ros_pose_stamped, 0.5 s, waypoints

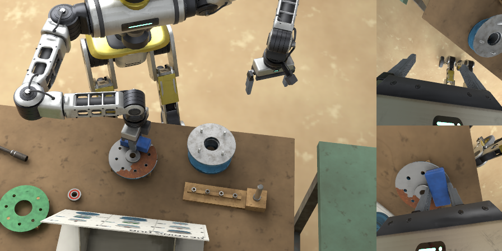R 393 -87 853, 0 0 -100, -83 56 0, 39. L 390 327 999, 0 0 -100, 0 -100 0, 110. Base. Camera 1332 -287 2466, -50 20 -84, 28 96 6
right_pose: {position: {x: 0.3933, y: -0.0870, z: 0.8535}, orientation: {x: -0.467, y: 0.884, z: 0.000, w: 0.002}}
right_gripper: {position: 0.0391}
left_pose: {position: {x: 0.3898, y: 0.3268, z: 0.9987}, orientation: {x: 1.000, y: 0.000, z: 0.000, w: 0.000}}
left_gripper: {position: 0.1100}
base: {forward: 0.0000, left: 0.0000, turn_left: 0.000}

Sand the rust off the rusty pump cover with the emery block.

right_pose: {position: {x: 0.4111, y: -0.0646, z: 0.8504}, orientation: {x: -0.427, y: 0.904, z: 0.002, w: 0.002}}
right_gripper: {position: 0.0291}
left_pose: {position: {x: 0.3900, y: 0.3266, z: 0.9986}, orientation: {x: 1.000, y: 0.000, z: 0.000, w: 0.000}}
base: {forward: -0.0002, left: -0.0001, turn_left: 0.000}
